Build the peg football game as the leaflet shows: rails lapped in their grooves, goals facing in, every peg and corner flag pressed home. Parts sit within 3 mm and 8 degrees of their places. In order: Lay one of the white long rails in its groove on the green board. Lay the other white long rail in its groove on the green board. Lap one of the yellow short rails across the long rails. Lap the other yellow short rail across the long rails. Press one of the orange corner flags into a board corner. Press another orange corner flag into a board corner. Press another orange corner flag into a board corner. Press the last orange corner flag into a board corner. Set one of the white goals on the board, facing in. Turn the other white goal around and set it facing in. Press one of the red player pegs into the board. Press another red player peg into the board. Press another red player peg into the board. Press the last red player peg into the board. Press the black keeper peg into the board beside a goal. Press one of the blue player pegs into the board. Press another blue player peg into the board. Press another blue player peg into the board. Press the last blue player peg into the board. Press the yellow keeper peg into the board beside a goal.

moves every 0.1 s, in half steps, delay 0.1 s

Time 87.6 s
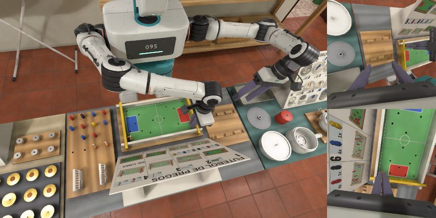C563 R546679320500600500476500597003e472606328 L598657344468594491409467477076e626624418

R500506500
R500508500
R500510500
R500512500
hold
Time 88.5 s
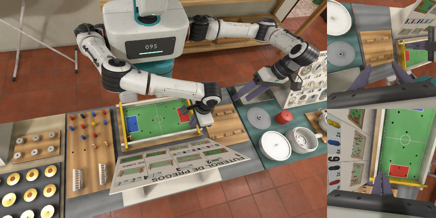C563 R546680320500600500476500597003e472607328 L598657344468594491409467477076e626624418

hold
R500510500
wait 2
R500500500500500500515
R500502500500500500509
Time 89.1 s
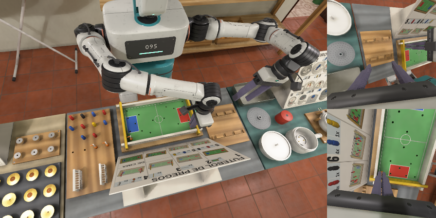C563 R546681320500600500476500597003e472607328 L598657344468594491409467477076e626624418

hold
hold
hold
hold
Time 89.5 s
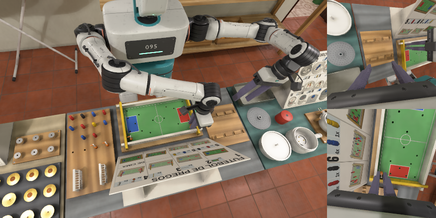C563 R546681320500600500476500597012e472607328 L598657344468594491409467477076e626624418

hold
R500488500
R499476498
R498460499
R491452496
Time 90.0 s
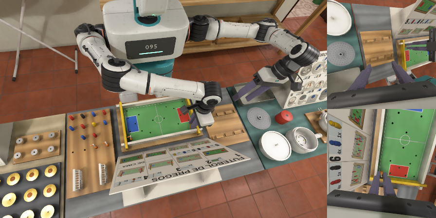C563 R546678320500600500476500597012e472606328 L598657344468594491409467477076e626624418

R462462487
R429480479501500502504
R411492474
R404498473
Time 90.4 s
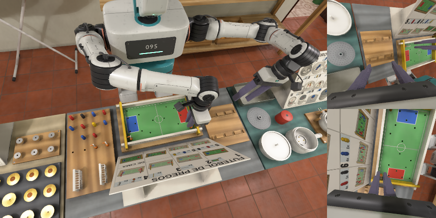C563 R538671318500600499476501597012e463601325 L598657344468594491409467477076e626624418

R402500474
R400500474
R400500474e404492488
R400502474
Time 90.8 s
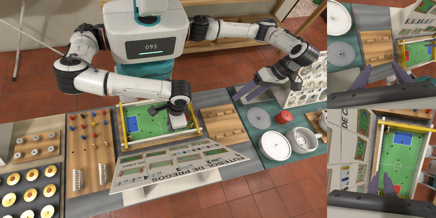C563 R517670312500600499476501597016e442599319 L598657344468594491409467477076e626624418

R402502474
R404500473
R402500472
R402500472
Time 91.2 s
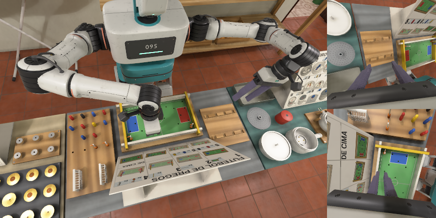C563 R495670307500600500476500597016e421599319 L598657344468594492409467477076e626624419

R402500474501498502500e417508522
R402500474501498502505
R402500474
R400500472
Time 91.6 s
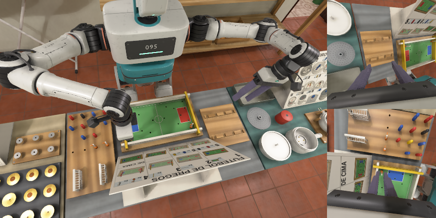C563 R474670301500600500475500597016e402602324 L598657344468594491409467477076e626625418

R400500472501500502497e430516535
R402502472
R411512475
R427524480
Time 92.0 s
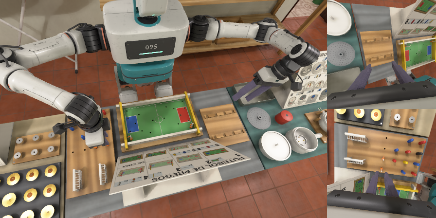C563 R452671295500600500475500597021e386606331 L598657344468594491409467477076e626625418

R458538488
R486546495
R500538500
R500526500
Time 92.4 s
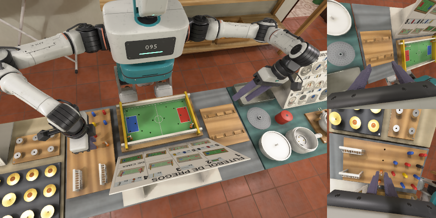C563 R441679293500600500475500597018e380612335 L598657344468594491409467477076e626625418

R500512500
hold
hold
R500500500500500500482
hold
